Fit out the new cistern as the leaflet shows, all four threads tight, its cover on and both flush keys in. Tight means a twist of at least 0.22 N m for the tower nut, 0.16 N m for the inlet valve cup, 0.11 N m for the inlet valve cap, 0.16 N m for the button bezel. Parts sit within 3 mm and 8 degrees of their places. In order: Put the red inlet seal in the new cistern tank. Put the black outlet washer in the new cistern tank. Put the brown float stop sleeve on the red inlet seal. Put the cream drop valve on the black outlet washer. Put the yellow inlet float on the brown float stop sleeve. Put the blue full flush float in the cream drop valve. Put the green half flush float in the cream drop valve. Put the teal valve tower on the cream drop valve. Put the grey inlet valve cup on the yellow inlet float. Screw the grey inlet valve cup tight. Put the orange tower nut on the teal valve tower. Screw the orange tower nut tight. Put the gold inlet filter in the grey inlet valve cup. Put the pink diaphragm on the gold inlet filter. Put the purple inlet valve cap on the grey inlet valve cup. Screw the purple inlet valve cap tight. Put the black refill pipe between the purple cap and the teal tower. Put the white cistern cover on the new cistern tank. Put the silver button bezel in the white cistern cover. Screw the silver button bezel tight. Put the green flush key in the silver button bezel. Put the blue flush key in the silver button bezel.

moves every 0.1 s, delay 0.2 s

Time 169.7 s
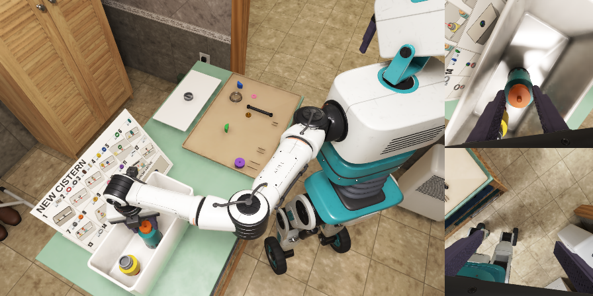C557 R640671471500600500595500530128e711628468 L442724324500600500592500539048e515650307

L500500500500447500500
L500500500500448500500e500498500
L500500500500448500500
L500500500500447500500
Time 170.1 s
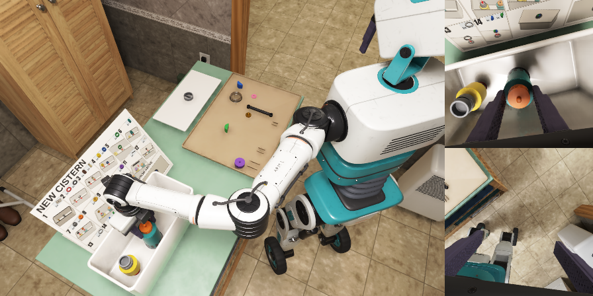C557 R640671471500600500595500530128e711628468 L442724324500600500534500594048e515649307

L500500500500447500500e499496501
L500500500500447500500
L500500500500447500500e499496501
L500500500500447500500
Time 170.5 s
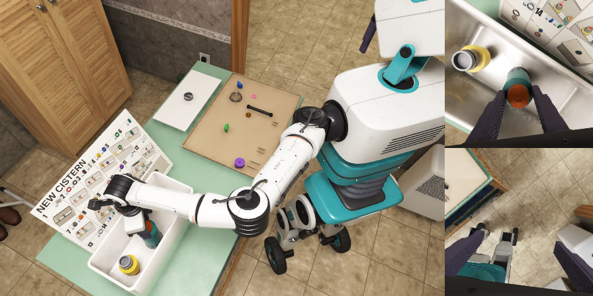C557 R640671471500600500595500530128e711628468 L442724324500600500446499584048e515647308

L500500500500447500500e499496501
L500499499500447499500
L500500500500447499500e499496502
L500500500500448500500
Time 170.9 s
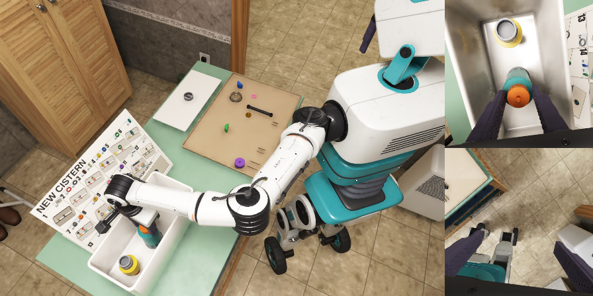C557 R640671471500600500595500530128e711628468 L442724324500600500404499528048e515645308

L500500500500448500500
L500500500500447500500e499494502
L500500500500447500500
L501500500500459499500
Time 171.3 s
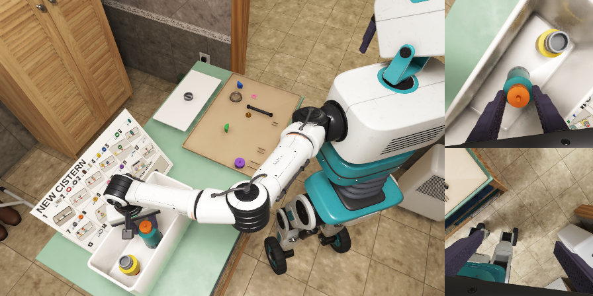C557 R640671471500600500595500530128e711628468 L442724324500600500414500450048e514642309

L500500500500481499500
L500500500500496500500
L500500500
hold
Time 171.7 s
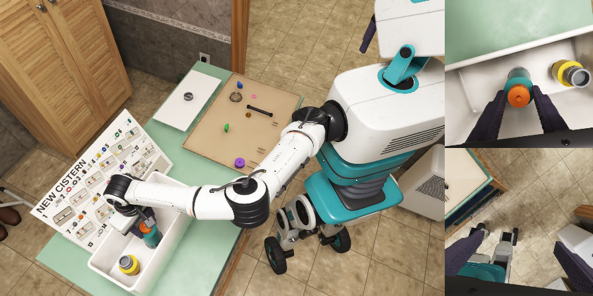C557 R640671471500600500595500530128e711628468 L442724324500600500447500415048e514640310

L500500500500500500460
L500500500500500500460
L500500500500500500460
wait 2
L500500500500500500490
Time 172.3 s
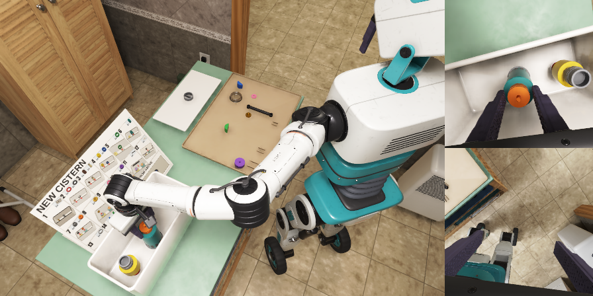C557 R640671471500600500595500530128e711628468 L442724324500600500446500416040e514640310

L500500500500513500490e501505498
L500500500500534500490
L500500500500548500500
L500500500500552500500e501509497
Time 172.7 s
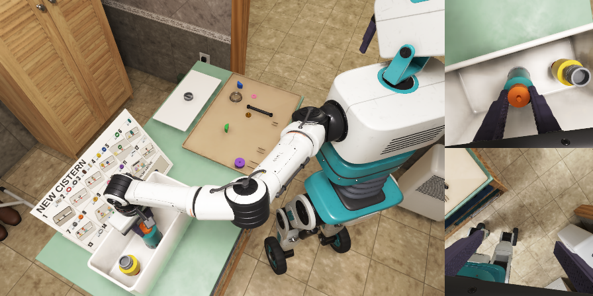C557 R640671471500600500595500530128e711628468 L442724324500600500427500431037e514642309

L500500500500553500500
L500500500500553500500
L500500500500553500500e501506498
L499500500500553500500
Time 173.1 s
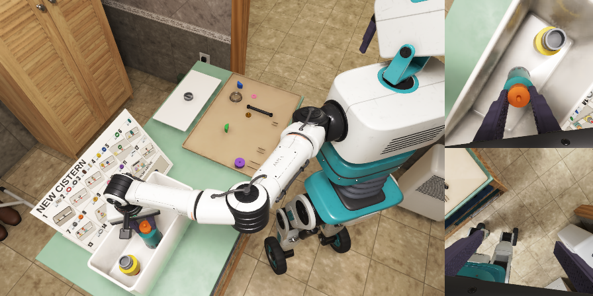C557 R640671471500600500595500530128e711628468 L442724324500600500400500495037e514644308

L499500500500553500500
L499500500500553500500e500507499
L499500500500553500500
L499500500500553500500
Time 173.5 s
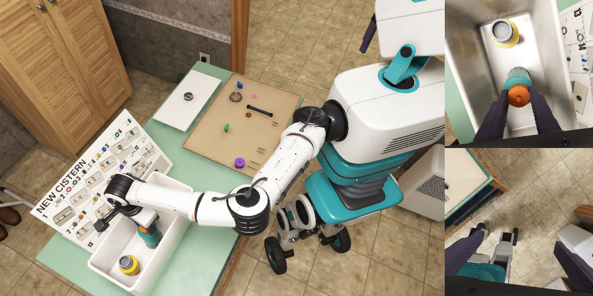C557 R640671471500600500595500530128e711628468 L442724324500600500428500570037e515647308

L499500500500553500500e500506499
L499500500500553500500
L499500500500553500500
L499500501500553500500
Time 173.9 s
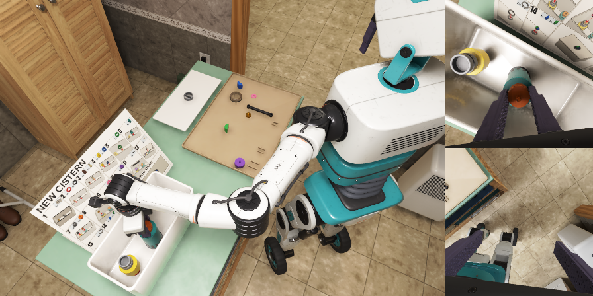C557 R640671471500600500595500530128e711627468 L442724324500600500502500600037e515649307

L499500501500552500500e499505500
L499500501501553500500
L499500501501553500500
L499500501501553500500e499504500
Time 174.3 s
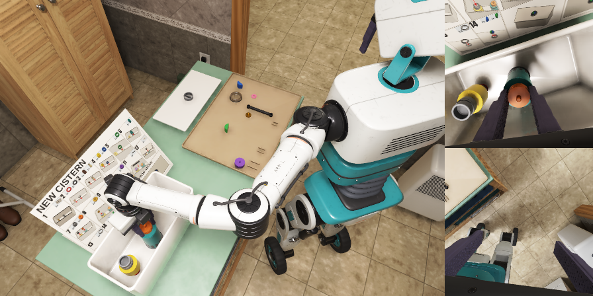C557 R640671471500600500595500530128e711628468 L442724324500600500574500568037e515651307

L499500501500553500500
L499500501500553500500
L499500501500553500500e499505500
L499500501500553500500
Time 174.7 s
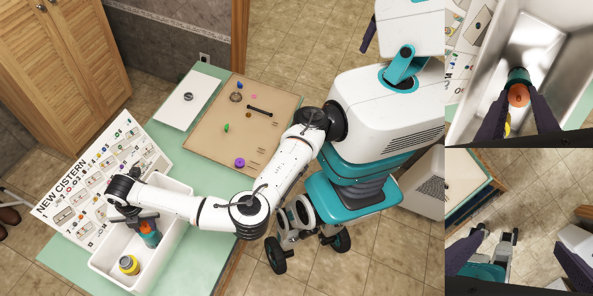C557 R640671471500600500595500530128e711628468 L442724324500600500600500492037e515651307

L500500501500553500500
L500500501500553500500e499504500
L500500501500553500500
L500500501500553500500
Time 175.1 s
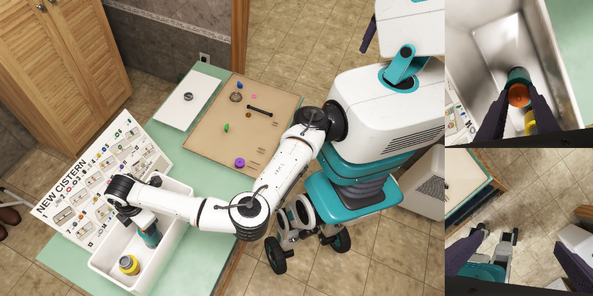C557 R640671471500600500595500530128e711628468 L442724324499600500563500422037e515653306

L500500501500541500500
L500500501500519500500
hold
hold
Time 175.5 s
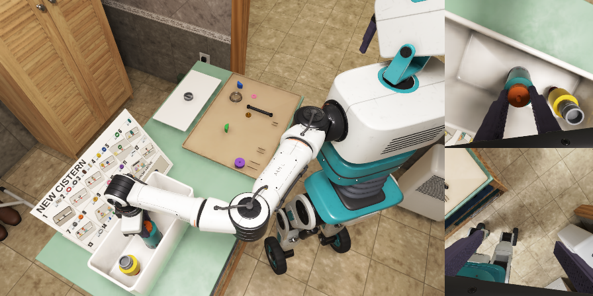C557 R640671471500600500595500530128e711628468 L442724324499600500501500400037e515653307

L500500501500500500514
L500500500500500500512
hold
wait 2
L500500500
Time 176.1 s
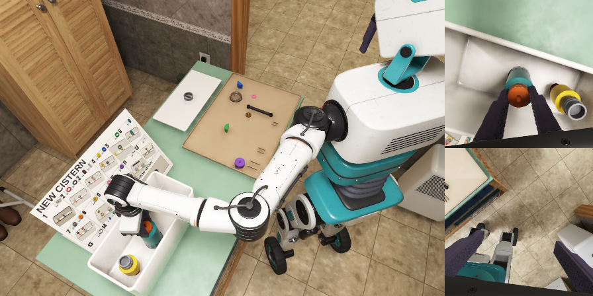C557 R640671471500600500595500530128e711628468 L442724324499600500499500400050e515653307

L500500500500496500500
L500500500500477499500e499502501
L500500500500457499500
L500500500500448500500e499501500
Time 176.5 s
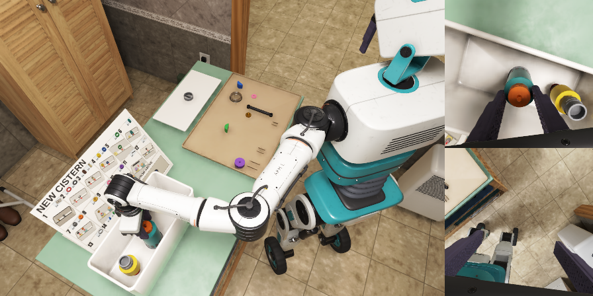C557 R640671471500600500595500530128e711628468 L442724324500600500507500400049e515653307

L500500500500447500500
L500501500500447500500
L500500500500447500500e500498500
L500500500500447500500
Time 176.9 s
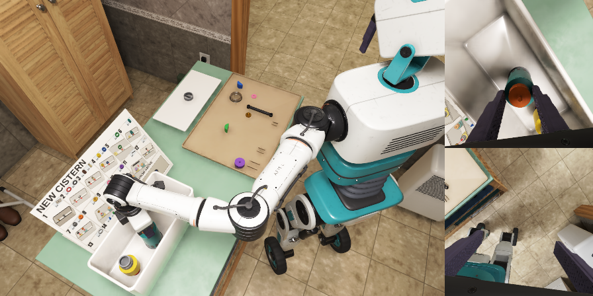C557 R640671471500600500595500530128e711628468 L442725324500600500582500443049e515652307

L500500500500446500500e500499500
L500500500500446500500
L500500500500447500500
L500500500500447500500e500499500
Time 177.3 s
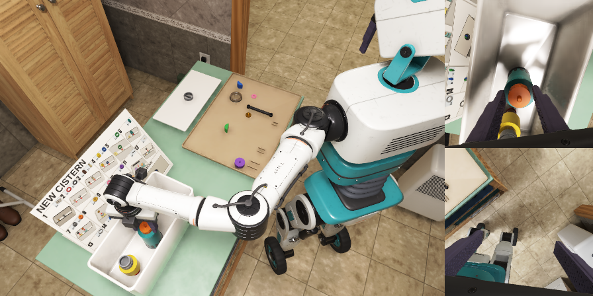C557 R640671471500600500595500530128e711628468 L442725324500600500599500511049e515651307

L500500500500447500500
L500500500500447500500
L500500500500447500500e501496500
L500500500500447500500
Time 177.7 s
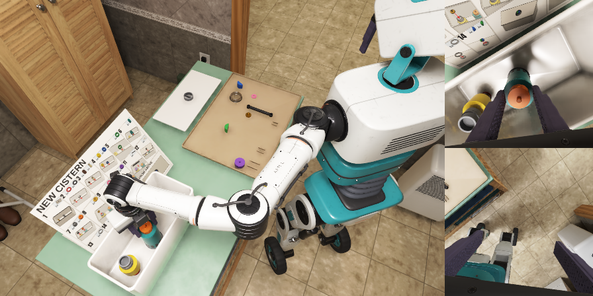C557 R640671471500600500595500530128e711628468 L442725324500600500559500580049e515650307

L500500500500447500500e501497500
L500500500500447500500
L500499500500450500500e501497500
L500500500499469500500
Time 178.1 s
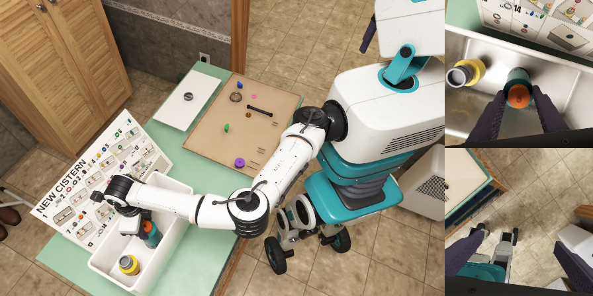C557 R640671471500600500595500530128e711628468 L442725324500600500482499598049e515648307

L500500500500490500500
hold
hold
L500500500500500500460
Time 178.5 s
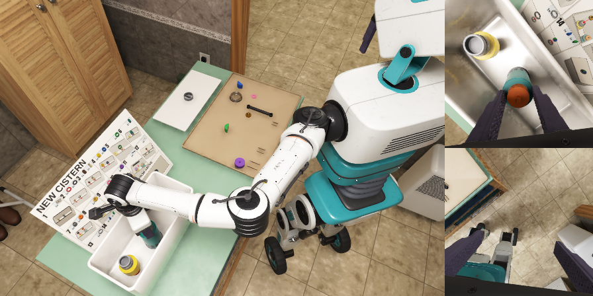C557 R640671471500600500595500530128e711628468 L442724324500600500446500584049e515648307

L500500500500500500460
L500500500500500500460
L500500500500500500460
L500500500500500500490
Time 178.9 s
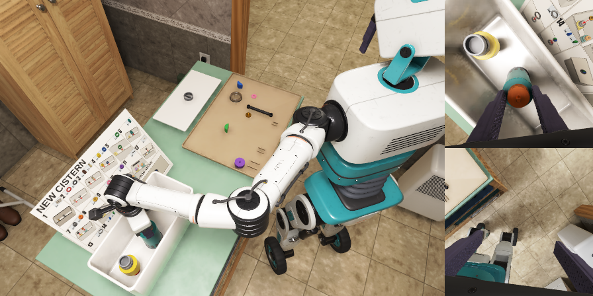C557 R640671471500600500595500530128e711628468 L442724324500600500446500584037e515648307

L500500500500500500490
L500500500500504500490
L500500500500522500500
L500500500500541500500
L499500500500549500500e501506499
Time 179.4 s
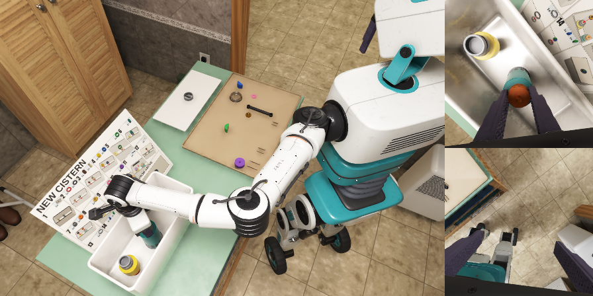C557 R640671471500600500595500530128e711628468 L442724324500600500453500588036e515648307

L499500500500550500500
L500500500500550500500
L500500500500550500500e501505499
L500500500500550500500
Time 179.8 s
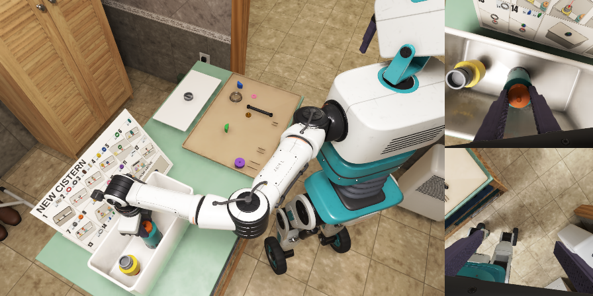C557 R640671471500600500595500530128e711628468 L442725324500600500525500597036e515649307

L499500500500550500500
L499500500500550500500
L499500500500550500500e502504499
L499500500501550500500
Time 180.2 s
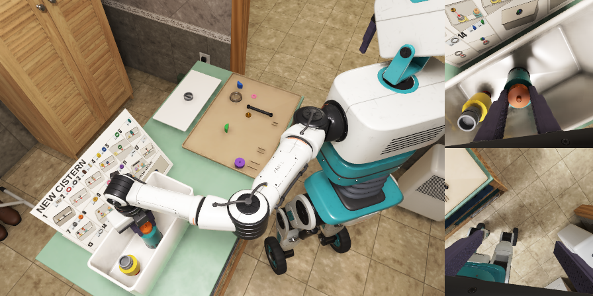C557 R640671471500600500595500530128e711628468 L442725324500600500585500552036e515650307

L499500500501550500500
L499500500500551500500e499504500
L499500500500549500500
L499500500500542500500
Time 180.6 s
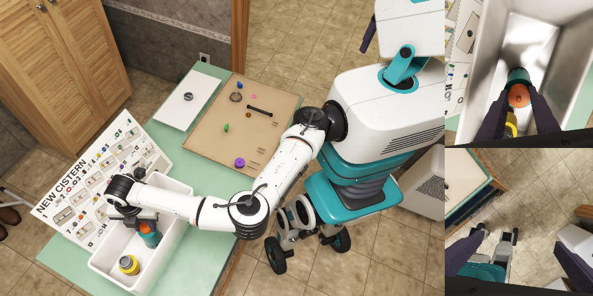C557 R640671471500600500595500530128e711627468 L442725324500600500597500478036e515652307

L499500500500535500500
L499500500500528500500e500503500
L499500500500521500500
L499500501500514500500
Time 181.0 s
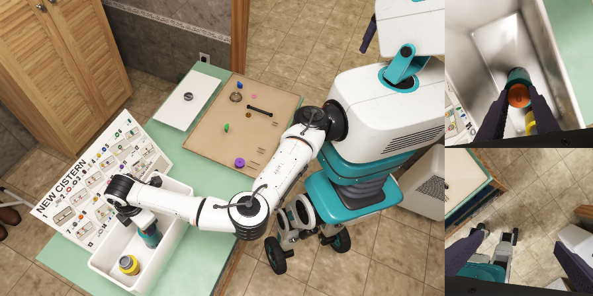C557 R640671471500600500595500530128e711628468 L442725324500600500569500428036e515653307

L500500501
hold
hold
L500500501500502500515
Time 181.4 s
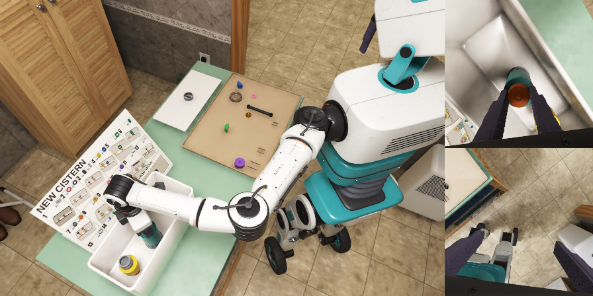C557 R640671471500600500595500530128e711628468 L442725324500600500558500419037e515653307

L500500501500502500514
hold
hold
L501493500
L501480501
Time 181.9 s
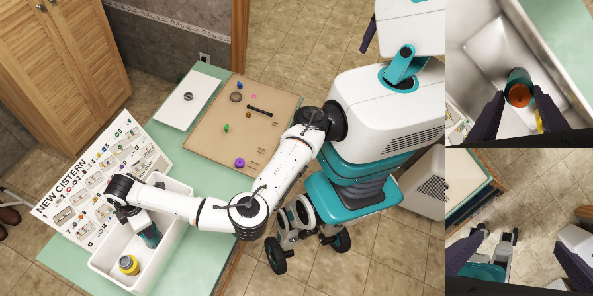C557 R640671471500600500595500530128e711628468 L442725324500600500557500418051e515653307

L506472509
L515471522
L522478534501499500500e507494496
L525488541e507498496
